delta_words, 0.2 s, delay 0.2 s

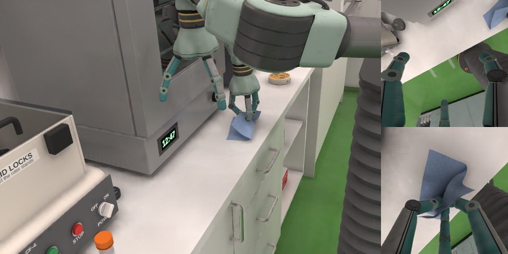R 133 540 1049, 6 100 -3, 91 -7 -41, 0, tips 0 -11 143, 6 2 141, -4 4 142. L -7 319 761, 0 100 0, 47 0 88, 142, tips 0 82 147, 71 -41 147, -71 -41 147. Camera 582, -4 47 88, 100 9 0

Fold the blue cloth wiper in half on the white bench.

R right 3 up 3 away 3 tipaway 2 ccw 8 tipleft 5t500501500i500501500m498500500 L right 0
